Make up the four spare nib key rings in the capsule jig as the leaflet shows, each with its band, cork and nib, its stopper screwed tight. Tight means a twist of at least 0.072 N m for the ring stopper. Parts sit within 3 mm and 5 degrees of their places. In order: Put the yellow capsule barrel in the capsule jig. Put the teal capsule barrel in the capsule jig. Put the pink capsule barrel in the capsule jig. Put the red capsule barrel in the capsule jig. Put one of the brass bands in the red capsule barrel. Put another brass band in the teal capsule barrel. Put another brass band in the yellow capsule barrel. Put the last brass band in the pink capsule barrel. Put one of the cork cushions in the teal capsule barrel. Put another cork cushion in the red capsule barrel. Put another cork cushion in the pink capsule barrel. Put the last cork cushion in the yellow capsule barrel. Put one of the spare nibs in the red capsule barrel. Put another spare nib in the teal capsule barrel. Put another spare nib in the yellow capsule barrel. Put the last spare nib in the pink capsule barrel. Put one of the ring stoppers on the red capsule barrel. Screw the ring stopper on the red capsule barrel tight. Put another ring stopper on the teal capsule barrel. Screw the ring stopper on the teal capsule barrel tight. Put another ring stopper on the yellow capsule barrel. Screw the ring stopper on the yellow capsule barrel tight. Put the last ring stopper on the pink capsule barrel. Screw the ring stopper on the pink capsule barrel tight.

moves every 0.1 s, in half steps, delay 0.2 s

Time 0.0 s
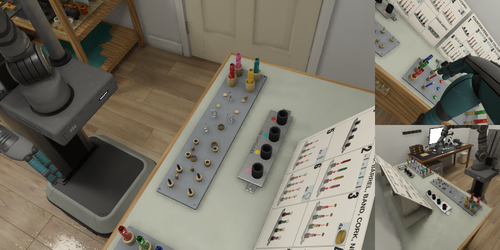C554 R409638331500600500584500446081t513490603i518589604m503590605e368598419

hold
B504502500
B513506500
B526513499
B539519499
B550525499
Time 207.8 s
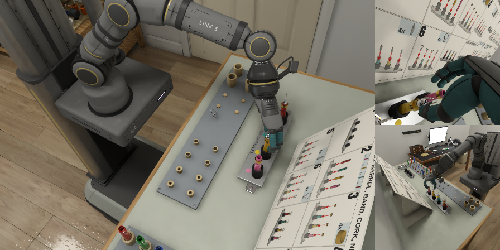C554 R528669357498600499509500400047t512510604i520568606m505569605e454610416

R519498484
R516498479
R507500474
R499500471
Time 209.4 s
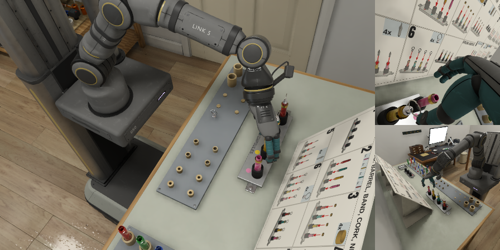C554 R526668353501600500509500400063t509503604i520579606m505579605e452609415

R521498485
R518500478t502500500
R509502473
R500500473
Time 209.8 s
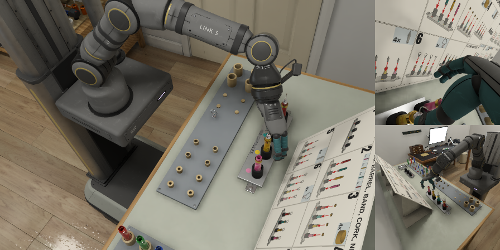C554 R530668353501600500509500400067t511499604i520578606m505579605e455612413

R488500477
R479500481t500502501
R473500491t499503501
R470500499
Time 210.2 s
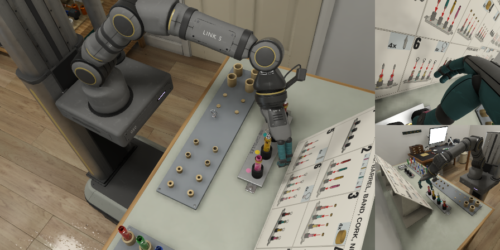C554 R531668349501600500509500400068t513498604i520579606m505579605e456614411

R471500510
R479500517t496501500
R490498525t495499499
R502500526
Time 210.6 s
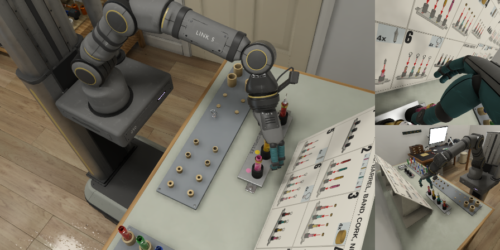C554 R527669349501600500509500400064t515502605i520578606m505579605e453611412

R512500523t497496499
R520502517
R526500507t501496500
R526500498t502496500
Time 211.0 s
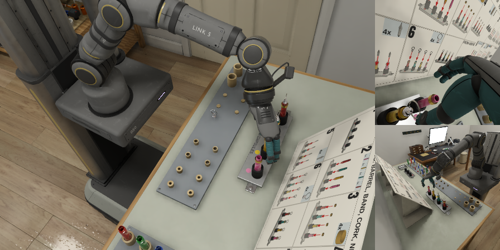C554 R526668353501600500509500400063t510503604i520578606m505579605e452609414

R524500490t503497500
R519500484t504498500
R511500486t505500500
Rt505501500
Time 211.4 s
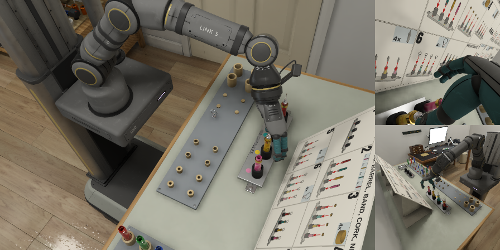C554 R530669353501600500509500400068t509498604i520579606m505579605e455612413

Rt505503501
Rt504504501
Rt502504501
R500500496t500504501
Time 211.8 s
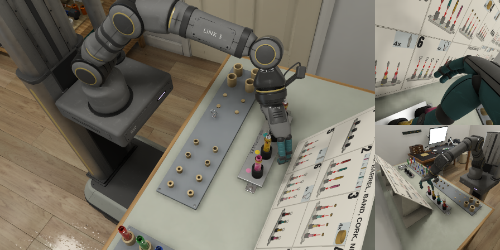C554 R532669352501600500509500400070t513497604i520578606m505579605e456614412

R498500487t499504500
R496500478
R488500477t498504500
R479500481t497504500
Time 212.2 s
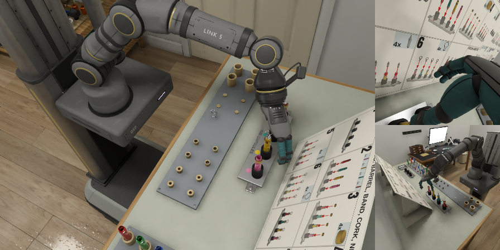C554 R532669351501600500509500400068t516498605i520578606m505579605e456614412

R474500493
R471500501t496502500
R477500512t495501500
R481500516
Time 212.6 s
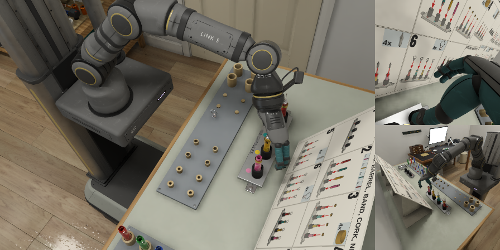C554 R529669348501600500509500400065t516502604i520578606m505579605e455613411

R491500522t495498500
R501500524t497496500
R511500521t498495500
R520500517t500495500
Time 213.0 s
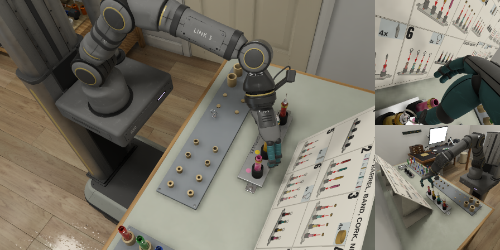C554 R526669351501600500509500400061t512505605i520578606m505579605e452610413

R525500505t501495499
R528500497t503496499
R524498486t504497499
R519498479t505498500
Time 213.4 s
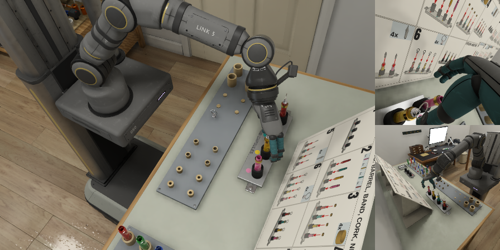C554 R528669354501600500509500400066t508501605i520578606m505579605e453611414

R507498474t506500501
R496500475t505502501
R487498478
R479500484t502505501
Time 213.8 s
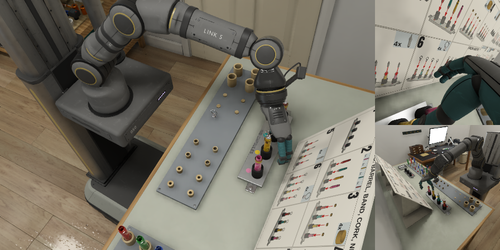C554 R532669351500600500509500400071t512496604i520578606m505579605e457614412

R473498491t500506501
R472498498t498506501
R478500500t496506500
R485500501t494503500
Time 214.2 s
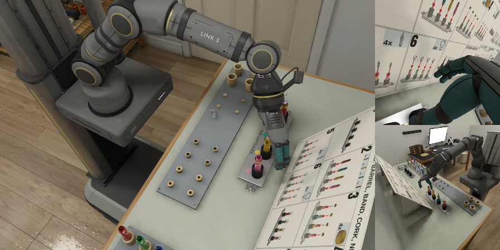C554 R529669349501600500509500400069t518497604i520578606m505579605e455613411

Rt493501500
Rt494498499
Rt495497499
Rt497496499
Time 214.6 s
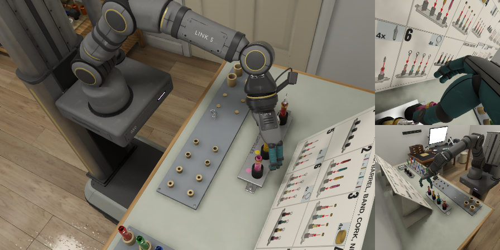C554 R526669349501600500509500400062t515504605i520578606m505579605e453611412

Rt498495500
R499500503
R498500505t499495500
R498498510501500502500t500495499
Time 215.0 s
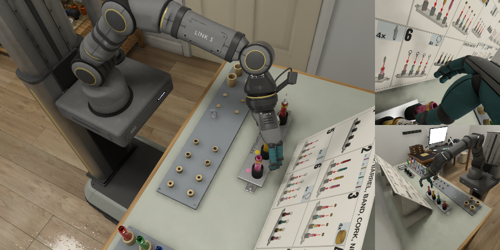C554 R526669349501600500509500400063t511503604i520578606m505579605e453611412

R499498512t501495499
R500500513t502495499
R502500513
R503500514t502496499
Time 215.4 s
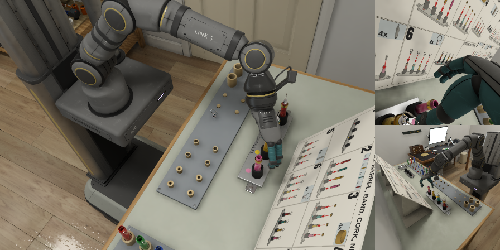C554 R526669350500600500509500400065t510501605i520578606m505579605e453611412

R506500513
R507500510t502497500
R510500506t503497500
R513500504
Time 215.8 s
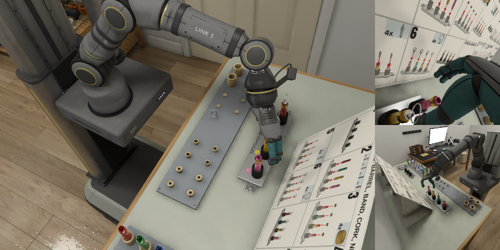C554 R527669352500600500509500400067t511499604i520578606m505579605e453610413

R514500502t503499500
R514500497t503500500
R513500494t503502500
R511500490t503503501
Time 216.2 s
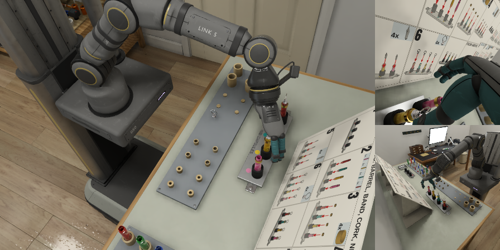C554 R529669353500600500509500400070t512497604i520578606m505579605e454612413

R510500488t503503501
R506500486t503503501
R504500485t503504501
R499500485t502505501
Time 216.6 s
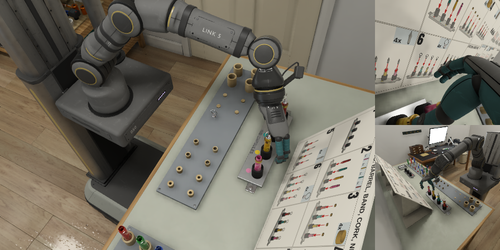C554 R531669352500600500509500400070t513497604i520578606m505579605e456613412

R495498485
R491500487t499505500
R487498488t498505500
R487500491
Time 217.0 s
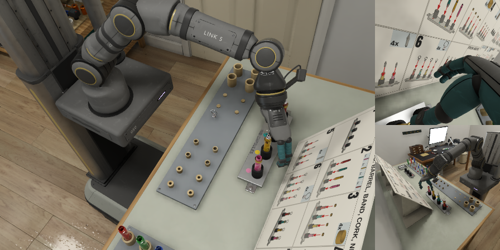C554 R531669350500600500509500400068t516498605i520578606m505579605e457614411

R485498492t497504500
R485500496t496503500
R484498499t495502500
R486498503t494500500
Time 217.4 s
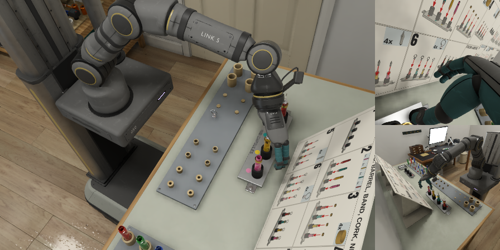C554 R529669349500600500509500400065t516502605i520578606m505579605e456613411

R485498505t493499500
R499498498500500500500t490497499
Rt489496499
Rt487494499
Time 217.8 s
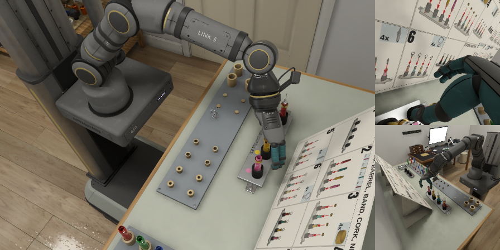C554 R528669349500600500508500400061t519505605i520578606m505579605e454612412

Rt488495499
Rt489495498
Rt489495498
R494500501t488495498
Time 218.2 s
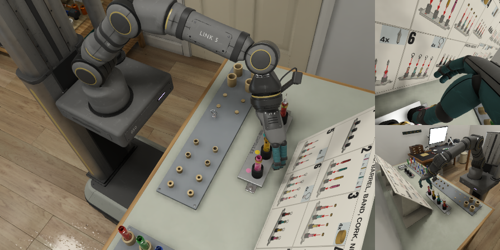C554 R529669349500600500508500400064t515502605i520578606m505579605e455613412

R488500504t488494498
R484500508
Rt488494498
Rt487493497
Rt485491497
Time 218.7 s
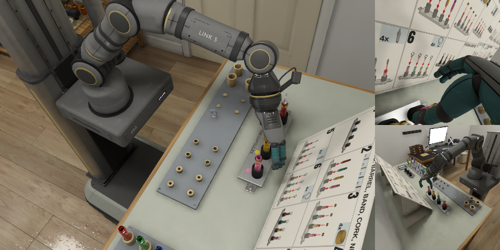C554 R528669349500600500507500400063t516503605i520578606m505579605e454612412

Rt484490496
Rt484489496
R494500501t483488496
R502498495t483488496
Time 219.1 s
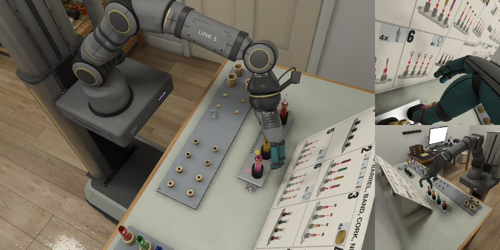C554 R528669349500600500507500400062t516504605i520578606m505579605e454612412

R510498488t483488495
R512498483t483488495
R508494480
R500484482t487493496
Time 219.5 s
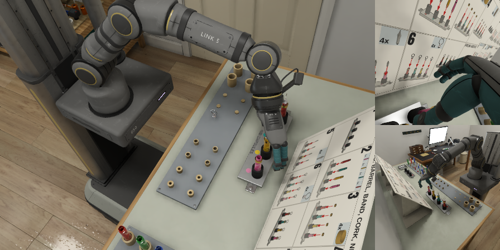C554 R529669348500600500507500400067t511499604i520578606m505579605e455613411

R494472487t499503500i500497500m500496500
R492462493t504513501i500491500m500490500
R494458501500492500500t510515503i500489500m500488500
R491464513500474500500t507514501i500489500m500488500
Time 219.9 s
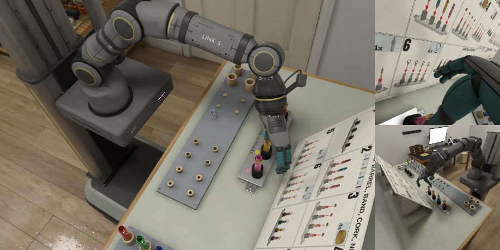C554 R529666345500600500508500400070t503495602i520577606m505577605e457615409

R482470527500452500500t503512501i500489500m500488500
R472478543502434499500t501511500i500488500m500488500
R465488551502424499500t501511500i500489500m500490500
R462494557502420499500t501510500i500494500m500495500
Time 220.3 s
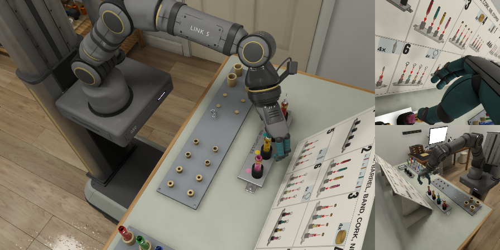C554 R528660348500600500525500403039t512512605i520563606m505562605e452611411

R458498559500420500500t501501500
R456500560500420500500t501508498i499494498m500494498
R457504562501420502500t500502500i500499500m500499500
R459508561503420501500t500505499i500497499m500498499
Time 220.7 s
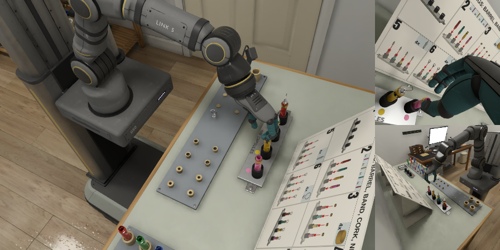C554 R521660358500600500567500426023t513520605i520555606m505555605e436601414

R460510563503420501500t499498501i500502501m500502501
R462512562503420501500t500501500i499500500m500500501
R462514562503420501500t500508498i499497499m500497499
R459518561503420501500t500502500i500501500m500501500
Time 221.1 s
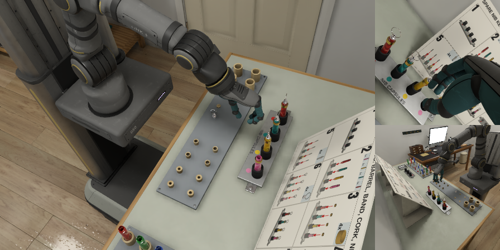C554 R514661369500600500594500465017t513523604i520553605m505553605e426598418

R457522562503418501500
R457524562503418501500
R459528561503418501500
R458534564503420501500
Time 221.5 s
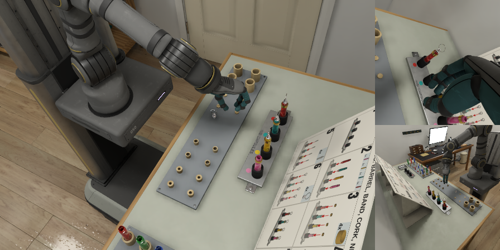C554 R507664380499600499599501513015t513526604i520554605m506554605e422597421

R460544563503422501500
R465558560503430501500
R472566547503442501500
R479564530503464501500
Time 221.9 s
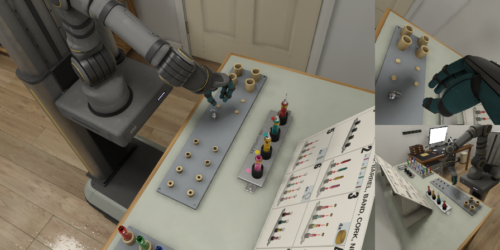C554 R500671391500600499582501557016t513525604i520554605m506554605e422597421

R487546515503482501500
R493526504
hold
R499502498
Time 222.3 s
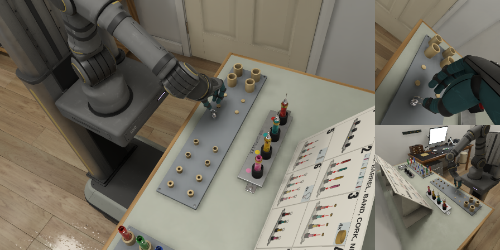C554 R497681396500600500569500573016t513525604i520554605m506554605e425598417

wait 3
R501512497500498500500
R503526496500496500500
R501540497500494500500
R502544499
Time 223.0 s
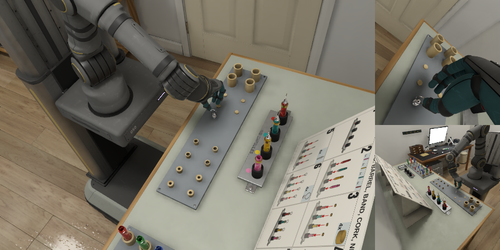C554 R497682396499600500568500573016t513525604i520554605m506554605e426598417

R500542500
R502534499t500502500i500498500m500498500
R499520498t500504500i500495500m500495500
hold
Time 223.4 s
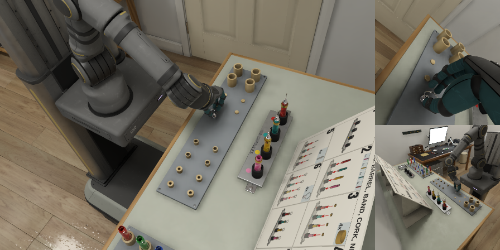C554 R497689396499600500566500575016t513525604i520554605m506554605e429599413

R499502498t500504500i500495500m500495500
Rt500504500i500495500m500495500
Rt500504500i500495500m500495500
Rt500504500i500495500m500495500
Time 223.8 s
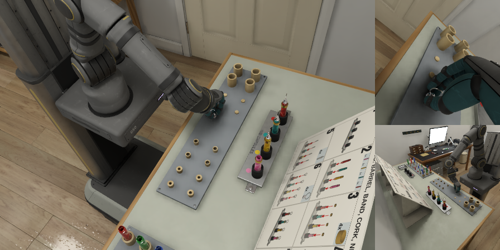C554 R497692396500600500566500575008t513529604i520549605m506549605e429600412

Rt500501500i500499500m500499500
Rt500505498i500498499m499497498
Rt501509496i499497498m499496497
R500498500
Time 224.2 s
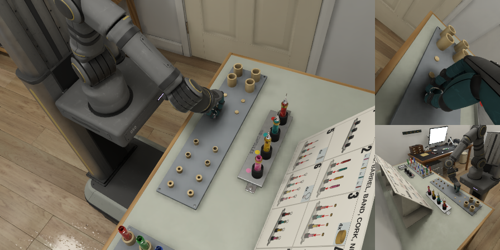C554 R497692396500600500566500575002t513531605i520545606m506547606e430600412

R500490500t500508497i499496498m500494497
R499478498t500506499i500497499m500495498
R502462495500506500500t499504499i500498499
R506448486500516500500i500499500
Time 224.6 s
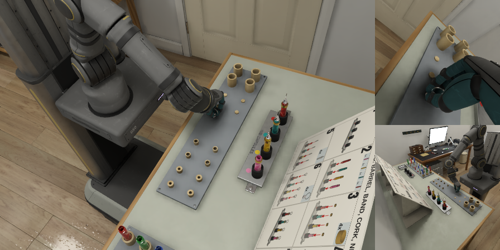C554 R497691396499600500566500575000t514533603i519544605m505546605e429600412

R516434465500536500500
R527428442500554500500
R536432419500570500500
R542440410500576500500
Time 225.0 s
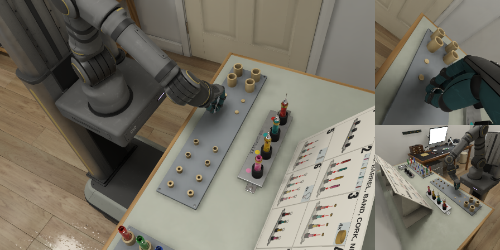C554 R498683394499600500572500569000t513532604i520544605m505546605e426598416

R546452408500580500500
R546462410500580500500t500507498i499498499
R546470410499582498500t500508498i499497499m500495498
R547474407497582499500t500508497
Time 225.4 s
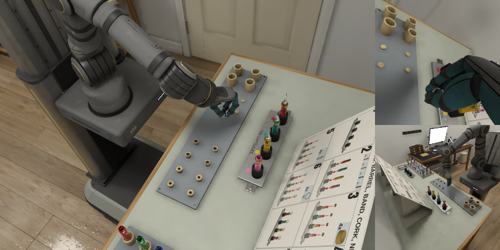C554 R504673379499600500595501532000t513532604i520544605m505546605e425598416

R547478407497582499500m500494497
R546484410497580499500
R543492411499578498500
R539500418497570499500
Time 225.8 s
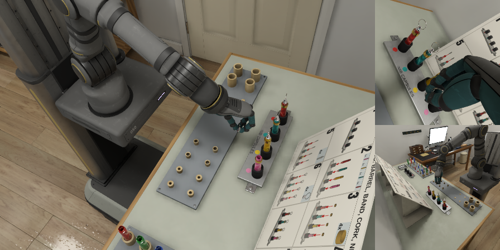C554 R512668364499600501599501483000t513533604i520544605m506546606e429599414

R529510438497550499500
R517516462498528501500
R507514483498512501500
Rt499506498i500499499
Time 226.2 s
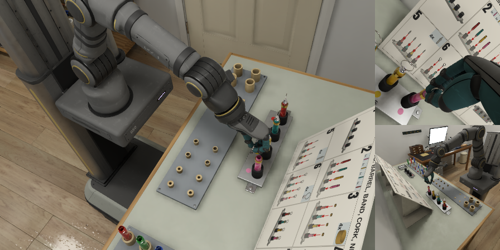C554 R519667350500600501583501444000t513533604i520543605m506546605e437602410

R502502499t499505499i500499500m499495498
hold
hold
R503502501488500504500
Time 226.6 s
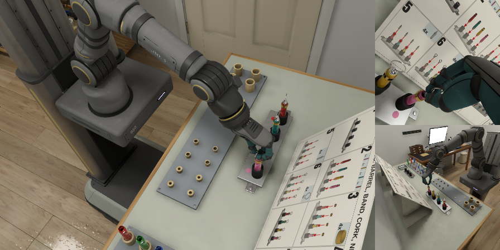C554 R519669347499600500580501440000t513533604i520544605m506546605e439603410

R505504502475500508500
R507504505466500513500
R506502508466500513500t499506498m500495497
R505504506478500509500t499507497i499498499
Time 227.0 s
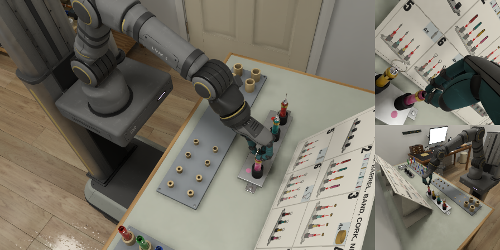C554 R520669347497600494580499440000t513532604i520544605m505546606e439603411

R504506503488500504500
R502510499m499494497
R502510499498504501500
R502508499501530502500
